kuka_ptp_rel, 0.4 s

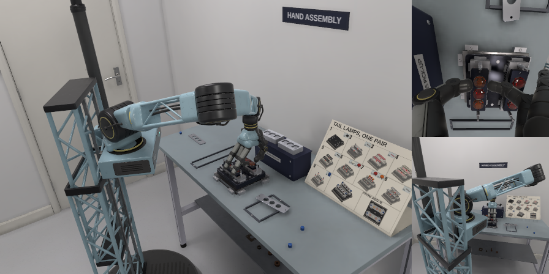R joints 44 71 73 123 -81 66 -134, 577 90 83, -2 -2 -100, -88 -47 3, 27, tips 0 -27 158, 30 121 160, 0 24 160, -30 120 161. Torso joints 604. Base. Camera 405 -1268 936, -1 89 -46, 99 -4 -10

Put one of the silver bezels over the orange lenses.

PTP_REL {A1 0.06, A2 -0.14, A3 0.16, A4 0.01, A5 0.21, A6 0.07, A7 -0.08}
GRIP(28.5)
SET_index({index_x 0.0, index_y 2.5, index_z -2.7})
SET_ring({ring_x 0.0, ring_y 2.0, ring_z -1.8})
